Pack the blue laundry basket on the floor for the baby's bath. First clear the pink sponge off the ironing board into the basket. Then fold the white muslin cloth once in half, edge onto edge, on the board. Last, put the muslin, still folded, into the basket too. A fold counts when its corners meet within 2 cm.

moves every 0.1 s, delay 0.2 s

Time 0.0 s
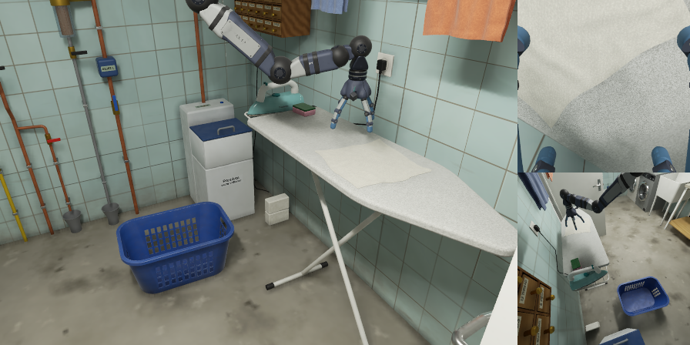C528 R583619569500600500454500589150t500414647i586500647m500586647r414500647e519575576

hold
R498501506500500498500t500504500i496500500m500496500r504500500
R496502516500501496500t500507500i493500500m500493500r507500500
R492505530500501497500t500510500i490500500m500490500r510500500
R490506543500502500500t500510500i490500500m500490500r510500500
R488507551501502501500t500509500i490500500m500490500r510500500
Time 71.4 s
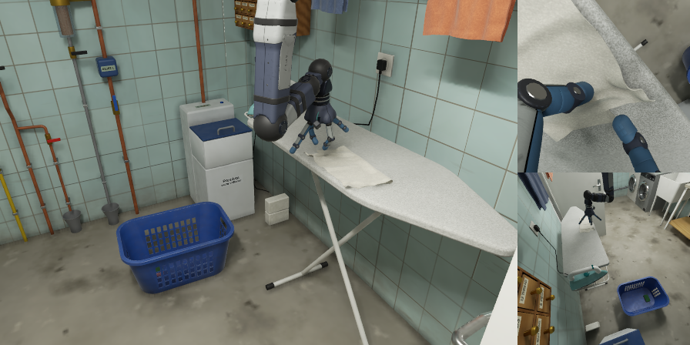C528 R553630547507599508442497582030t500477646i615500629m500523646r386500629e509591494

R511502504498481498500
R511502504498481498500
R511502505498481499500
R510502504498481499500
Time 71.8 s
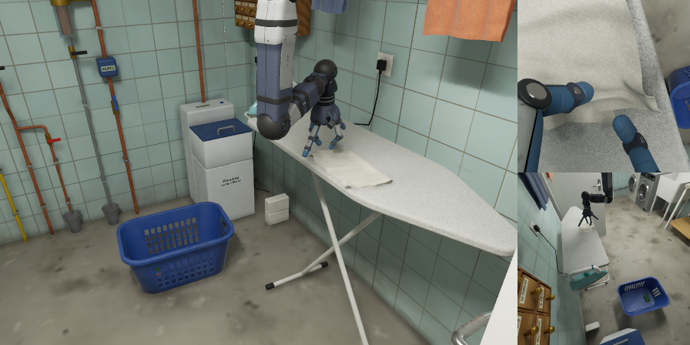C528 R557631549507599508421501562030t500477646i615500629m500523646r386500629e511592497

R511502505498481499500
R510502504499481499500
R511502504499481499500
R510502503498481498500
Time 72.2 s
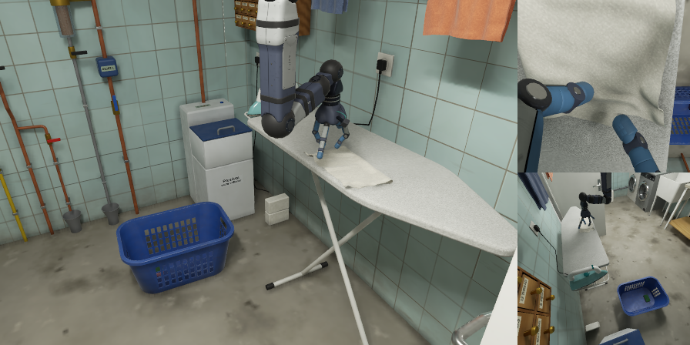C528 R561632551506600507409503540030t500477646i615500629m500523646r386500629e514592500

R510503504498481498500
R509504504498482500500
R509507504498488501500
R508509503498495501500
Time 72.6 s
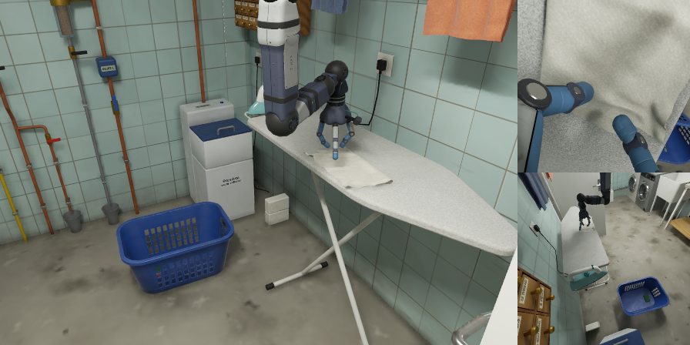C528 R566634553506600506401505510030t500477646i615500629m500523646r386500629e518592504

R505512502497499502500
R504513502497500503500
R502513501497500503500
R500513500498500502500
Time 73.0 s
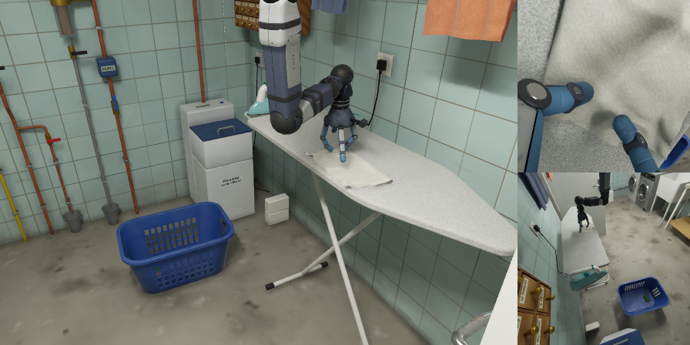C528 R569638554502600502400502505030t500477646i615500629m500523646r386500629e521592507

R500508500
hold
hold
Rt500501500m500499500
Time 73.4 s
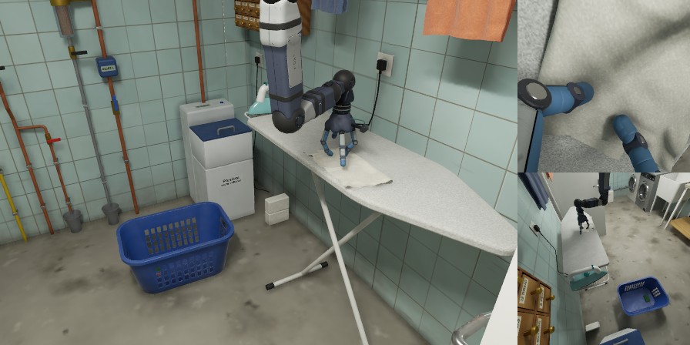C528 R569642554500600500400500505030t500477646i615500629m500523646r386500629e521592508

Rt500504500m500496500
hold
Rt500505500m500496500
Rt500505500m500495500
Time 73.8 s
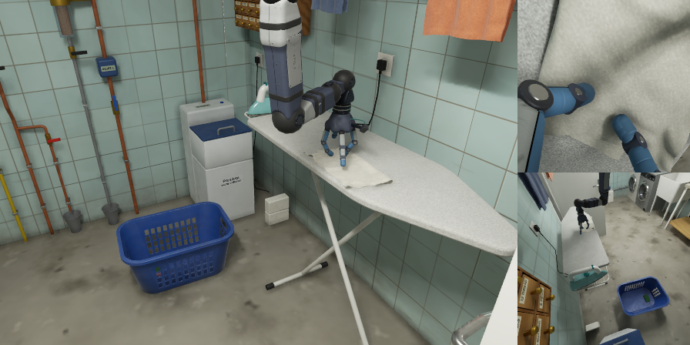C528 R569642554500600500400500505026t500479646i615500629m500522646r386500629e521592507

Rt500505500
Rt500505500m500495500
Rt500505500m500495500
Rt500505500m500495500
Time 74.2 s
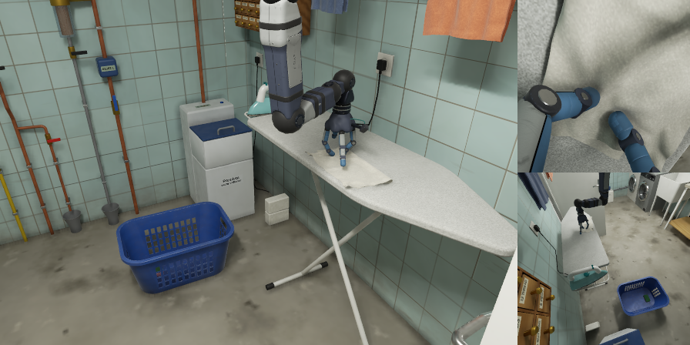C528 R569642554500600500400500505015t500485647i615500629m500517647r386500629e521592507

Rt500505500m500495500
Rt500505500m500494500
Rt500505500m500494500
R500501500t500506500m500494500
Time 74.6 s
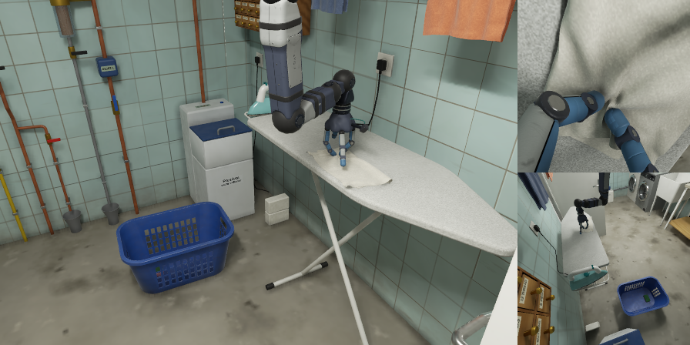C528 R569642554500600500400500505004t500491647i615500629m500511647r386500629e521592507

Rt500506499m500494499
Rt500506499m500498499
Rt500506497i499500501m500491496r501500501
Rt500509495i496500503m500486493r505500504
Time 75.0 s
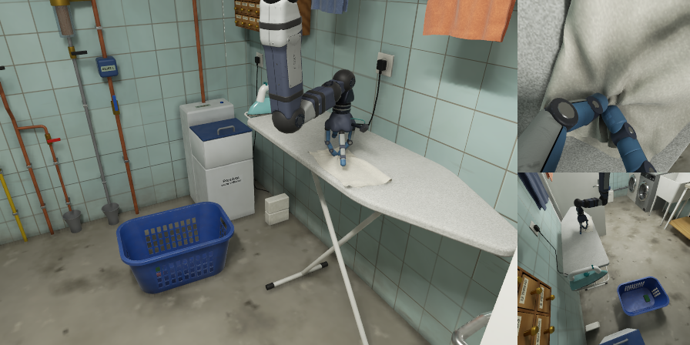C528 R569641554500600500400500505000t500494648i615500629m500509648r386500629e521592507

Rt500509494i493500506m500485492r506500505
Ri494500505r506500505
Ri494500505r506500505
Ri494500505m500486493r506500505
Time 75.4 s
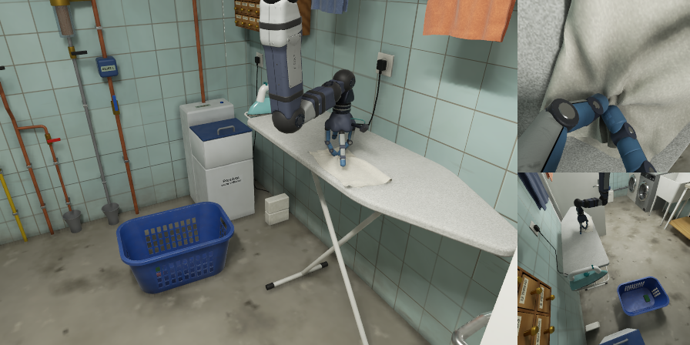C528 R569641554500600500400500505000t500495648i609500634m500509648r391500634e521592508

Ri493500505r507500505
Rr506500504
Rr503500502
Ri497500502r504500502
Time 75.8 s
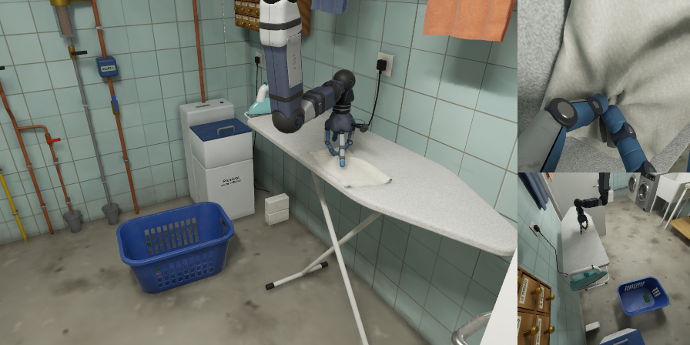C528 R569641554500600500400500505000t500495648i602500639m500509648r398500640e521592508

hold
Rr503500502
Rr504500502
hold
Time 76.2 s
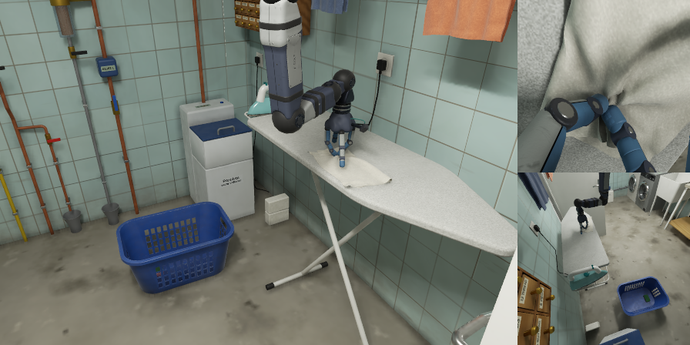C528 R569641554500600500400500505000t500495647i599500641m500509648r402500642e521592508

Rr502500501
Rr502500501
Rr503500501
Rr502500501
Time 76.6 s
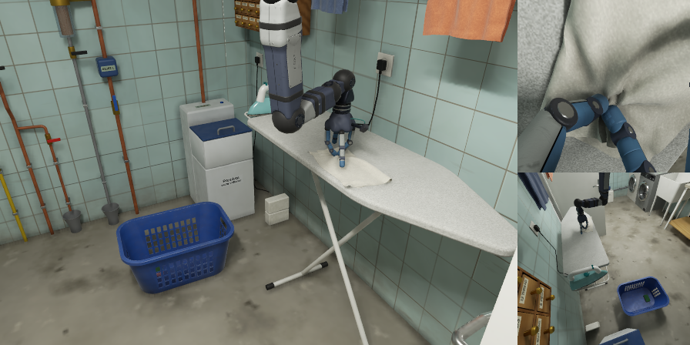C528 R569641554500600500400500505000t500495647i599500641m500509648r405500643e521592508

Rr502500501
Rr502500501
hold
hold
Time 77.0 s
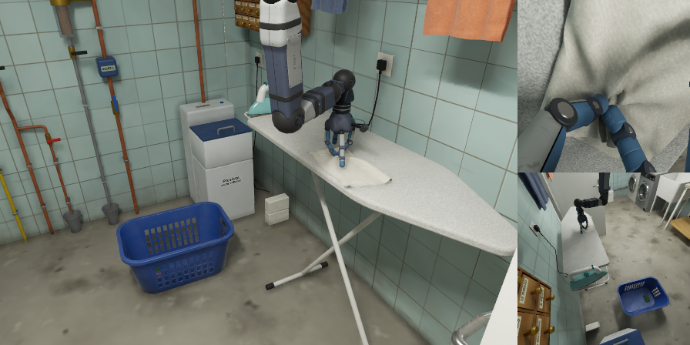C528 R569641554500600500400500505000t500495647i599500641m500509648r408500645e521592508

hold
Rr501500500
hold
hold
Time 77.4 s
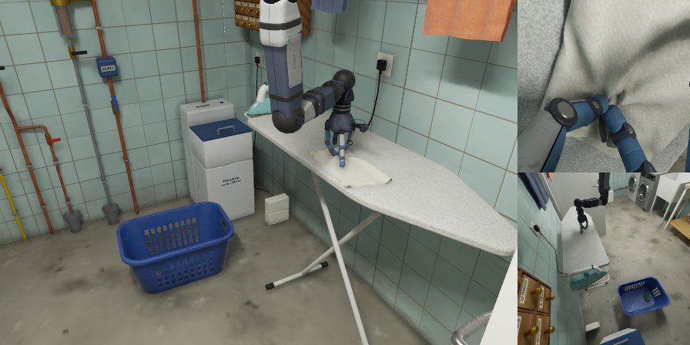C528 R569641554500600500400500505000t500495647i599500641m500509648r410500645e521592508

hold
hold
R503497502
R507493504
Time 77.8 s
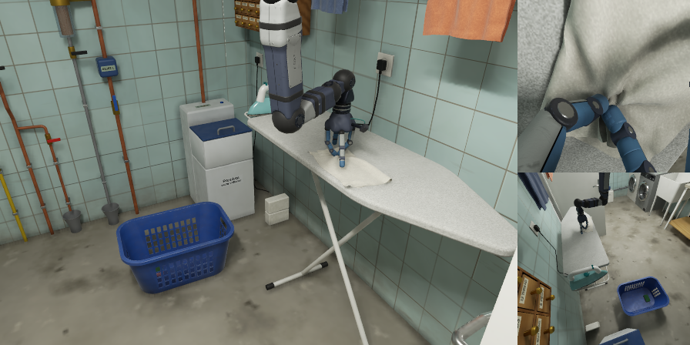C528 R569641554500600500400500505000t500495647i599500641m500509648r410500645e521592508

R510493507
R512496508
R513499510
R514500510
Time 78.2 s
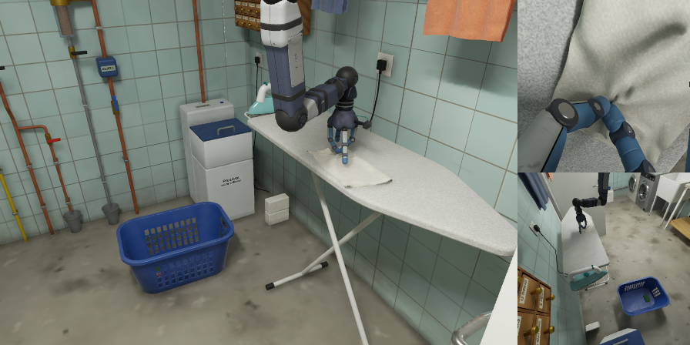C528 R572639556500600500400500505000t500496646i599500641m500507648r410500645e525591511

R514501510
R513501509t500504498i501500499m500491495r499500499
R508501506i503500498r494500497
Rt500502499i505500496m500494497r490500495
